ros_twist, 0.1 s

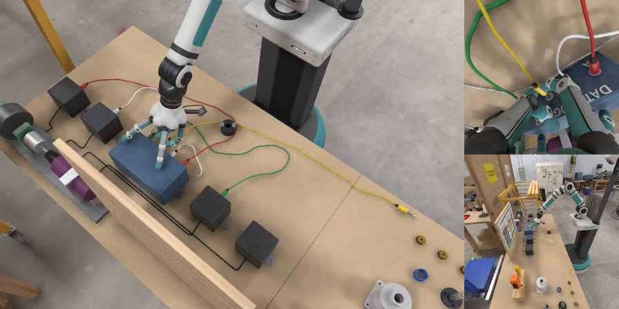R 682 -1 48, 37 0 -93, 93 -1 37, 158, tips 0 28 100, 13 -6 145, 69 96 129, -69 95 130, -12 -6 146. Base. Camera 1000 504 1008, -38 -29 -88, -63 78 1

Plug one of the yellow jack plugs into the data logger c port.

twist: {linear: {x: 0.004, y: 0.000, z: -0.003}, angular: {x: 0.00, y: 0.00, z: 0.00}}
gripper: {position: 0.158}
thumb: {thumb_x: 0.000, thumb_y: 0.000, thumb_z: -0.010}
index: {index_x: 0.013, index_y: -0.006, index_z: 0.000}
middle: {middle_x: 0.000, middle_y: 0.000, middle_z: 0.000}
ring: {ring_x: 0.000, ring_y: 0.000, ring_z: 0.000}
little: {little_x: -0.013, little_y: -0.002, little_z: 0.000}
cmd_vel: {linear: {x: 0.000, y: 0.000}, angular: {z: 0.00}}
